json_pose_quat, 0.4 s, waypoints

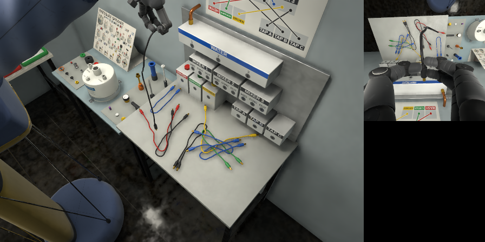R 702 -251 1402, 5 0 -100, -1 100 0, 5, tips 0 -17 158, 15 7 161, -15 15 161. Base. Camera 254 -969 1961, 35 49 -80, 76 -64 -6
{"arm": {"position": [0.702, -0.251, 1.402], "rotation": [0.026, -0.003, 1.000, 0.000], "gripper": 0.005, "thumb": [0.000, -0.017, 0.158], "index": [0.015, 0.007, 0.161], "middle": [-0.015, 0.015, 0.161]}, "base": [0.000, 0.000, 0.000]}

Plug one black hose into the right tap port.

{"arm": {"position": [0.704, -0.252, 1.415], "rotation": [0.025, -0.003, 1.000, -0.001], "gripper": 0.000, "thumb": [0.000, -0.009, 0.154], "index": [0.015, 0.000, 0.157], "middle": [-0.015, 0.007, 0.157]}}
